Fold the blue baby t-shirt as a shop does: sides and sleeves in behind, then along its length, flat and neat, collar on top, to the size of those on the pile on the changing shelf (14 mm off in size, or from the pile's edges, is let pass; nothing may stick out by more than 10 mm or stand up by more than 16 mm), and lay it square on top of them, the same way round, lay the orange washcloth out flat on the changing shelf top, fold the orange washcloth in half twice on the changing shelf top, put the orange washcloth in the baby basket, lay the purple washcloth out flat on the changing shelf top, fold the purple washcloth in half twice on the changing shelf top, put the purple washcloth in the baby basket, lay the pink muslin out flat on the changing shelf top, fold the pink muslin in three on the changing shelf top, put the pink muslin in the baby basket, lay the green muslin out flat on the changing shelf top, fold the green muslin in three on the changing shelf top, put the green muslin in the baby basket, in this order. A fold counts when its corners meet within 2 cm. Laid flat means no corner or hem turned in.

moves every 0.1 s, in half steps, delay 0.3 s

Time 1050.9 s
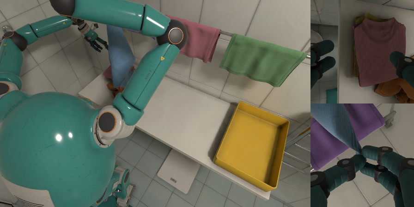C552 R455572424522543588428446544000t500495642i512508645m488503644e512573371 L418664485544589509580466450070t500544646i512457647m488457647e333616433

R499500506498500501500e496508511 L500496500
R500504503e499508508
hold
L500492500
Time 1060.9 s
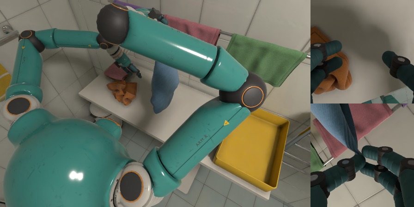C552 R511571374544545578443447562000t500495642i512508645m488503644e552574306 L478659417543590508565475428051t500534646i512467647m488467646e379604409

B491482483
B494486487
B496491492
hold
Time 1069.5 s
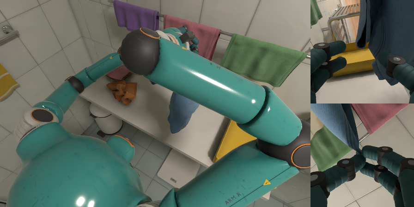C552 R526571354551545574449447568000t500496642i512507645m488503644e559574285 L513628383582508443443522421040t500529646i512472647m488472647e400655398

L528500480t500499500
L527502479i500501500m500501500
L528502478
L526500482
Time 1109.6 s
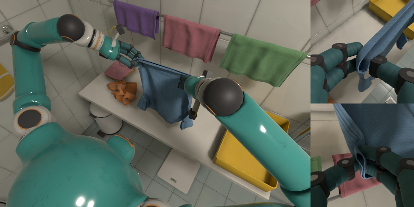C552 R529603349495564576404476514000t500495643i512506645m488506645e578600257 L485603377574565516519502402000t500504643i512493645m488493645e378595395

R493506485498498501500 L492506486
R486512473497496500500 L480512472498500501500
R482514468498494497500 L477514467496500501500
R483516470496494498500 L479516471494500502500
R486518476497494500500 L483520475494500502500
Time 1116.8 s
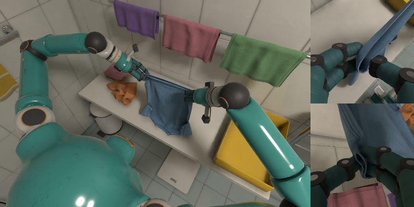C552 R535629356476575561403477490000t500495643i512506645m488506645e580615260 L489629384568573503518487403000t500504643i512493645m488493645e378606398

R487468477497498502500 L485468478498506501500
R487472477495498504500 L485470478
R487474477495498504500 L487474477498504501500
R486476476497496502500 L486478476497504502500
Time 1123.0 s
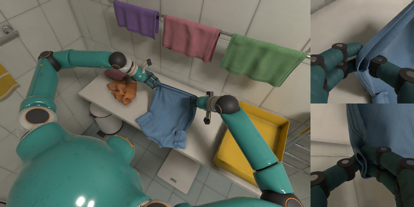C552 R546660375480573565402481491000t500495643i512506645m488506645e579632268 L501660403569572508523489403000t500504643i512493645m488493645e385622402

R511522520502498499500 L511522520500498500500
R511520520 L512522518
R513520520 L512522518498498501500
R513522520500500497500 L512522521
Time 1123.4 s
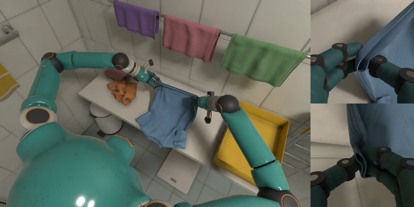C552 R549664378479574565402481491000t500495643i512506645m488506645e579634270 L503664406569572508525488404000t500504643i512493645m488493645e387625403

R513522520 L511522520
R511522520 L511522520500498500500
R512522518 L512522521
R513524520 L512522521500498500500
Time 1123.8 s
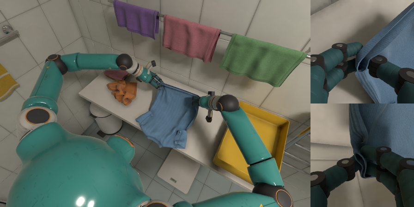C552 R551669383480573565402482489000t500495643i512506645m488506645e578637273 L505669410568572509526487404000t500504643i512493645m488493645e390628403

R515522522502498499500 L512522521
R515522522 L513524520498498501500
R512524521 L512524521
R512524521 L513524523498498501500
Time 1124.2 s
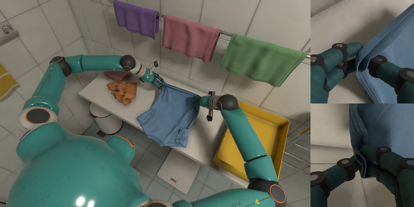C552 R554674388480574565402483489000t500495643i512506645m488506645e576640277 L508674415568573509527487405000t500504643i512493645m488493645e394631403

R513526523497498500500 L513526523
R515526522 L513526523498500501500
R515526522500498500500 L513524523498500501500
R515526522500498500500 L513524523497498500500
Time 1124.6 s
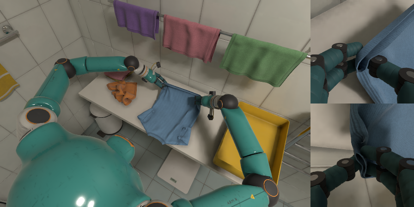C552 R557679392479574564402483488000t500495643i512506645m488506645e574643281 L511679420567573509528486405000t500504643i512493645m488493645e398634403

R514526524 L514526524497498500500
R514524524499498498500 L514526524498500501500
R516524523 L514524524498500501500
R516524523 L514522524498500501500
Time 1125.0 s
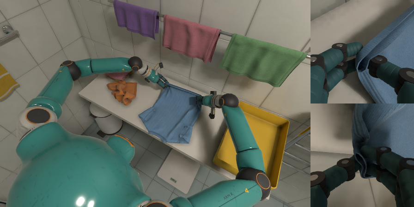C552 R560685397478574563403483486000t500495643i512506645m488506645e571645286 L514685425567574508529484406000t500504643i512493645m488493645e403638403

R514524524498498501500 L513522523497500502500
R514522524 L513522523497502502500
R514520524498498501500 L514520524497502502500
R516516523496498501500 L516516526
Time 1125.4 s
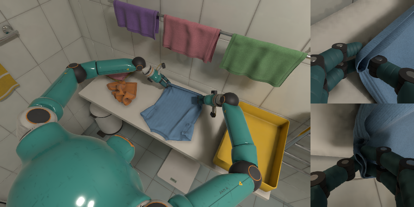C552 R563690401477575562403483485000t500495643i512506645m488506645e568647291 L517689429566575507529483406000t500504643i512493645m488493645e407640402

R516512523 L514510524
R514508524 L513508523500500500500
R513506523 L513506523
R512502521 L513504523
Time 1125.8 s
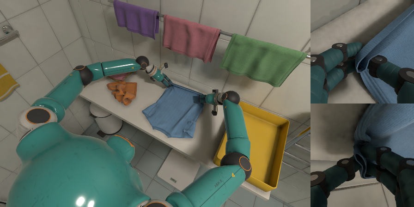C552 R566694407475576560403481483000t500495643i512506645m488506645e563647299 L520694434565576504528481406000t500504643i512493645m488493645e414642401

R510502513 L508502514
R504502505
hold
hold
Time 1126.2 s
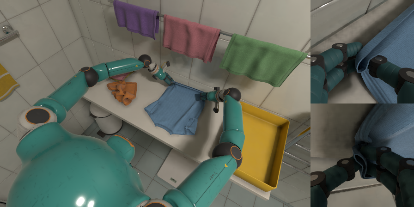C552 R569695411475576560403481483000t500495643i512506645m488506645e558645307 L523695439565576504527481406000t500504643i512493645m488493645e420643400

R500500500499500498500m500491496 L500498500501500504500
R500500500496500495500t500506497i500495498m500495498 L500498500502500506500t500495498i500505498m500505498
R500500500497500492500t500497500i500502500m500502500 L500496500505500506500t500504501i500498500m500498500
R503500500497500492500t500492502i500507501m500506501 L498498501505500506500t500510503i500494502m500494502
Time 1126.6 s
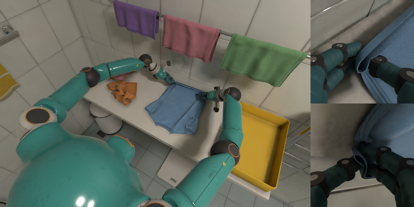C552 R569695412475576560403481483000t500495643i512506645m488506645e557645308 L524695440565576504528481406000t500504643i512493645m488493645e421643400

R503498500497500492500t500487502i500512501m500511501 L500496503503500508500t500514503i500490502m500490502
R501498502495500494500t500491502i500508501m500507501 L500500503503500508500t500509502i500493501m500493501
R504500502494502492500t500494501i500506501m500506501 L498500504505498509500t500506500i500495500m500495500
R507500502491504492500t500497500 L496500508503496510500t500503500i500497500m500497500
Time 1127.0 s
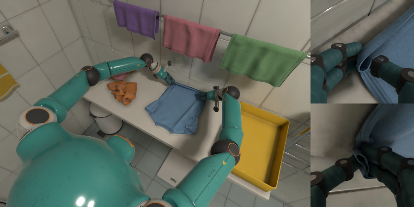C552 R570695412479579558402486484003t500489644i512510645m488510646e557643308 L523695440561579506528486405005t500511645i512489646m488489646e423641400

R513500500490506490500 L496500514504494512500
R517498499491508492500t500498500i500502500m500502500 L492502516504492512500i500498500m500498500
R519498498491508492500 L490502516503492513500t500501500
R519498498491506492500i500502500m500502500 L488500514504494512500t500502500i500498500m500498500
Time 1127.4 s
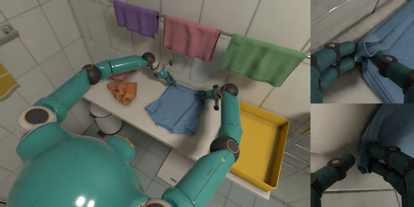C552 R571695412485583554401490487019t500481646i512517647m488517647e555641311 L523695441555583510531490405019t500519645i512483647m488483646e425638400

R519498495493506491500t500499500 L486500514504494512500t500501500
R520500489493506491500 L483500514503492510500t500501500
R521498488494506492500t500499500i500501500m500501500 L482500512503492510500t500501500i500499500m500499500
R520498487492508493500t500498500i500501500m500501500 L482500512505494509500i500499500m500499500
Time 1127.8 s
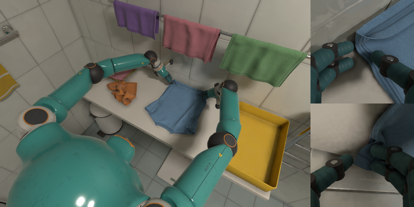C552 R575695412492586550400495492022t500480646i512519647m488519647e554638313 L521695444548587514536495407022t500520646i512481647m488481647e428637399

R518498488492508493500t500499500i500501500 L483500511505494509500t500501500
R515498490494508492500t500499500i500501500m500501500 L483498508502492509500t500501500i500499500m500499500
R511496488495508497500i500501500 L485496504499492506500t500501500
R507492487497510500500t500499500i500501500m500501500 L487492500500490503500t500501500i500499500m500499500
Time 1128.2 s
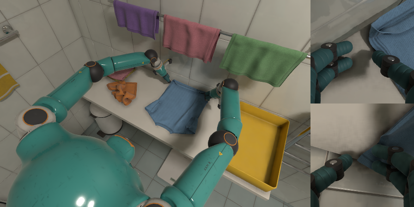C552 R580695409499589545400501497024t500479646i512520647m488520647e554637313 L517695447541589519541501409025t500521646i512480647m488480647e428635399

R500484484498510501500i500501500 L485486494498490501500t500501500m500499500
R497480480498510501500t500499500i500501500m500501500 L483478491498490501500t500501500i500499500m500499500
R493472475498510501500t500499500i500501500 L479470486498490501500t500501500m500499500
R489468473498510501500t500499500i500501500m500501500 L479464483498490501500t500501500i500499500m500499500
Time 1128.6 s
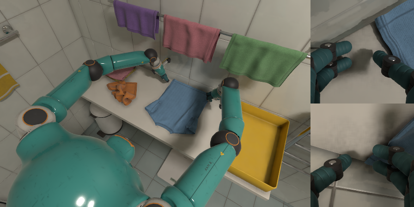C552 R582693406505591542400504503026t500478646i512521647m488521647e556636311 L514694449535591522547504412027t500522646i512479647m488479647e427633400

R485464471497510502500i500501500 L479460481498488501500
R485466471496510501500 L483462478498490501500
R491478482 L489476486498494501500
R496492495 L496492495
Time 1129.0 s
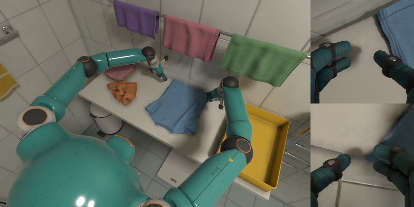C552 R580687401508591540401503512029t500476646i512522647m488522647e564632303 L509687445532591524554503416029t500524646i512478647m488478647e420627402

hold
hold
hold
hold
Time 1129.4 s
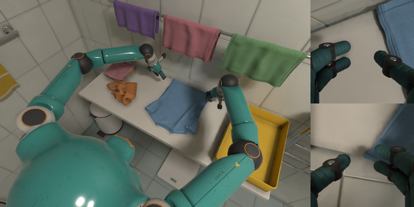C552 R579683397509592539401503516029t500476646i512523647m488522647e566630301 L506683443531592525557503418029t500524646i512478647m488477647e418625403

R472492487497506502500t500495500i500505500m500506500 L495496497496496498500
R444486475494510505500t500496500i500503500m500504500 L491494492492492496500
R434484471491512505500t500491500i500509500m500509500 L487492487489490496500
R434488471489514506500t500497500i500503500m500503500 L487494487489490496500
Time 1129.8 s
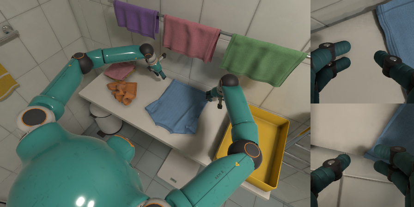C552 R577683397509592538402503517031t500475646i512524647m488524647e566630300 L506683443531592524558502419029t500524646i512478647m488477647e417625403

R435490473491514507500t500491500i500510500m500510500 L486496488490490497500
R436494474491512507500t500497500i500503500m500503500 L487496487490490497500t500499500m500501500
R436496474488512507500t500490500i500510500m500510500 L489494486489490496500
R434498476488512507500t500497500i500503500m500503500 L489494486491490495500i500501500
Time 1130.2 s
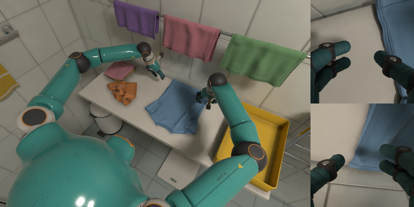C552 R562680390509595531404500527046t500468646i512531647m488531647e568628299 L504681440532593520564494423029t500524646i512478647m488477647e414625404

R434500476489512506500t500490500i500510500m500510500 L489496486492490496500
R433504477488512504500t500497500i500504500m500503500 L490498485490492497500
R431506478488510504500t500490500i500511500m500511500 L489498483490492497500
R430510479488510504500t500496499i500504499m500504499 L489498483490492497500t500499500i500501500m500501500
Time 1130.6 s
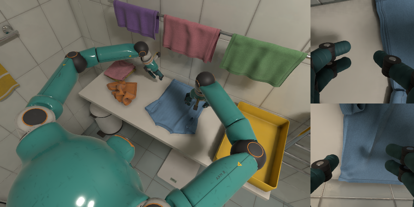C552 R549679385507597523407498536061t500460646i512538647m488539647e566627301 L501680437533593516569487429028t500523646i512478647m488478647e410625404

R430512479488510504500t500489499i500511499m500511499 L489496483492492499500
R433516480488510504500t500496500i500504500m500504500 L489496483493494498500
R435520480489510506500t500489500i500511500m500511500 L489498480492494496500
R441522481489512506500t500498500i500502500m500503500 L488500479490492497500t500499500i500501500m500501500
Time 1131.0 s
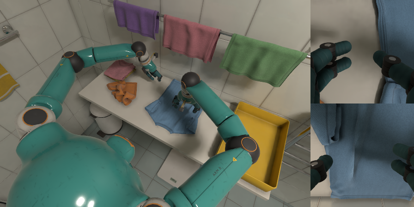C552 R533681380506599515410499544079t500451645i512547647m488547647e563628305 L499680433534593511573482434026t500522646i512479647m488479647e407625404

R445524480487510506500t500491500i500509500m500509500 L485500478492492499500
R451528480488510504500t500498500i500502500m500502500 L484498474490492497500
R461540483491506505500t500492500i500508500m500508500 L481500469486488496500e472492500
R469548484491502505500 L478500466483484495500e469494499
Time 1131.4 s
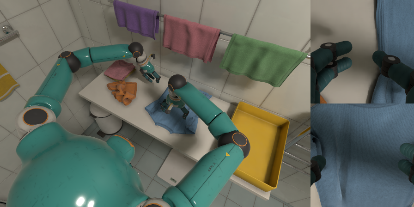C552 R520686376503600506414500551095t500444646i512555647m488555647e558631310 L496679429535593508576477440025t500521645i512480647m488480647e403625404

R483542488 L480500472488490497500
R493528495 L488500479493496498500
R500518500 L493498488498500497500
R501514502 L494500489
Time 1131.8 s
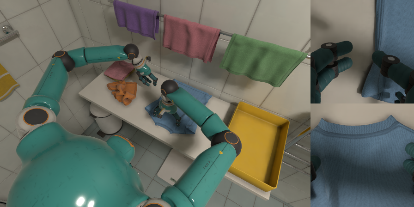C552 R514694373501600500415500553108t500437646i512562647m488562647e556635312 L492679423537593502580469449024t500521645i512480647m488480647e398624404

R500510500 L494502492498500497500
R500506500
L499500498
Rm500500499
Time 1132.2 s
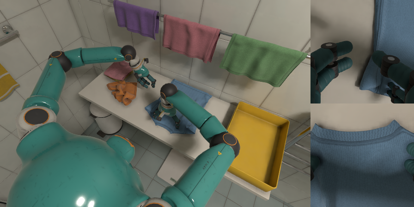C552 R514698373501600500415500553110t500436645i512563647m488563647e556638311 L491679420538592501580467450024t500521645i512480647m488480647e394624404

Rt500501500
hold
R499502498
R498502494 L499500498
R494502489i500500499 L497500492
R492502486 L497500490
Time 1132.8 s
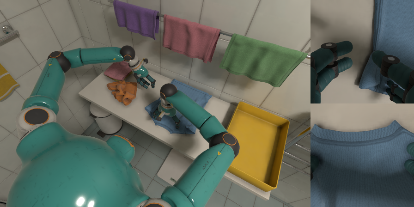C552 R514698373501600500415501553110t500435645i512563647m488563646e555638312 L490679419539592500580466450024t500521645i512480647m488480647e394624404

R490502485 L495500491498500501500
R490502485 L495500491
R493502485t500501501i500500501 L495500491
R493502485 L495500491498502501500
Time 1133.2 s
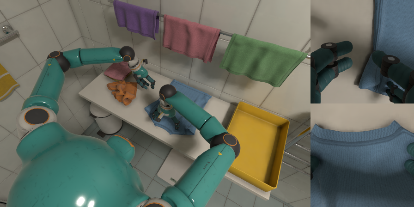C552 R512698371501600500415501553110t500436645i512563646m488563646e556639311 L490679418539592500580466450024t500521645i512480647m488480647e393624404

R493502485 L497500492
R492504486 L498500491
R492504486 L497500490
R490502485t500502500 L495500491
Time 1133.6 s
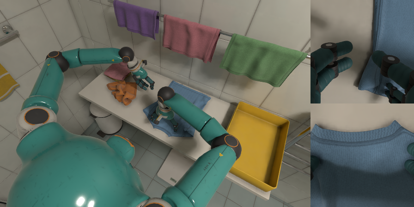C552 R511698368501600500415501553111t500436646i512563647m488563646e557639310 L489679416538592499580466450024t500521645i512480647m488480647e392624404

R492502483 L495500491497500500500
R493504485 L497500490
R492502486 L497500490
R492502486i500500499 L495500491
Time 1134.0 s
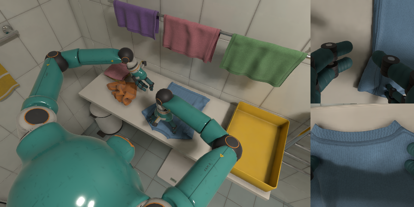C552 R509698365501600500415501553110t500436646i512563647m488563646e558639309 L488679414538592498580466450024t500521645i512480647m488480647e391623403

R492502486 L497500492498502501500
hold
hold
Rt500500501 L500500500
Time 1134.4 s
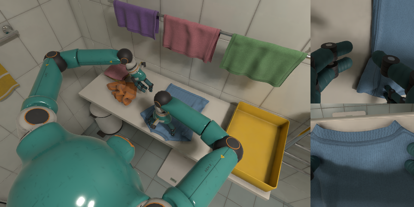C552 R507698362501600500415501553109t500437645i512563646m488563646e558640308 L487679412538592497580466450024t500521645i512480647m488480647e390623403

Ri500500501
Ri500498501m500498501 L499500498501500502500t500501500i500499500m500499500
R503494500498498501500 L498502494505504509500
R506486501499496498500t500505500i500494501m500495501 L501506489508510517500t500502500i500498500m500498500
R510482503499496498500t500511501i500490501m500491501 L502510486509514521500
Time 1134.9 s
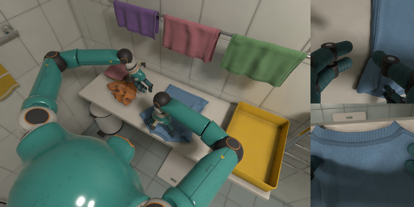C552 R507698361501600500415501553110t500437646i512563646m488563646e558640308 L487679411538592496579466450024t500521645i512480647m488480647e390623403

R510480503499496498500t500517501i500486501m500487501 L502510486510514523500t500502500i500498500m500498500
R508478504499496498500t500516501i500488501m500488501 L499510486510514523500
R510480503499494498500t500494498i500501499m500501499 L500508484509512521500
R529486498498492497500t500492498i500504499m500503499 L501510479505512519500t500501500i500499500m500499500
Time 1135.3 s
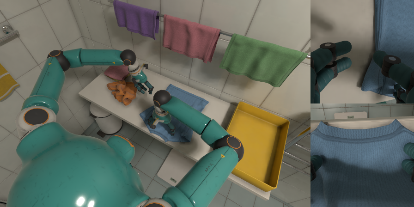C552 R508696361502600499414502551099t500442647i512557647m488558647e558638309 L486680410528596499579476444027t500523646i512478647m488478647e395622404

R549492494496490495500t500492499i500501499m500502499 L503512475504510517500t500501500i500499500m500499500
R556494494496488495500t500505500i500493500m500494500 L504512473502508516500m500499500
R559494494495488494500t500508500i500496500m500494500 L506512472502508516500t500501500i500498500m500498500
R558494492495488494500i500496499 L504512473502510516500t500501500m500499500
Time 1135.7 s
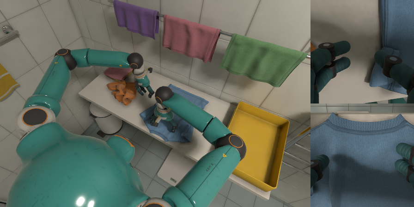C552 R512691361504600498412505546090t500445646i512552647m488552647e561634307 L486683405512599503575494434031t500524646i512477647m488477647e405621404

R556494494496488495500t500507499i500493499m500493499 L504510473502510516500t500502500m500499500
R556494494496488495500t500508500i500496500m500496500 L504510473502508516500t500501500m500499500
R558494492495488494500t500508500i500492500m500493500 L505512471502508516500t500501500i500499500
R558494492495488494500t500508500i500495500m500490500 L506512472501510514500m500499500
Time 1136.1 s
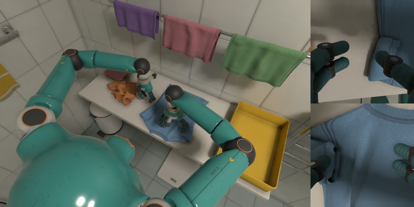C552 R525690360508600495408510538077t500452646i512546647m488546647e565632302 L487685400500600506571504429033t500525646i512475647m488475647e413622404

R555496495496488495500t500511500i500492500m500492500 L504514473501510514500
R537514496t500512500i500488500m500488500 L501524476
R519530495t500502500i500498500m500498500 L501532479
R508532497t500506498i500494499m500493499 L500530487
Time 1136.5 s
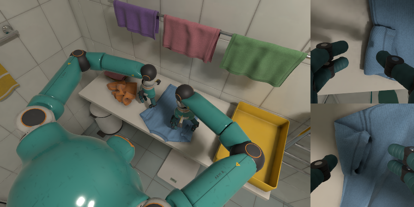C552 R538689358512599492405514529059t500462646i512538646m488537647e568629298 L487688394489599508565513425035t500527646i512474647m488474647e421622403

R502522499t500504500i500497500m500496500 L502520496
R500518500t500504500i500495500m500495500 L501516502
R500518500t500500501i500500501m500499500 L498516501
R506512498t500507498i500495499m500494499 L494510505
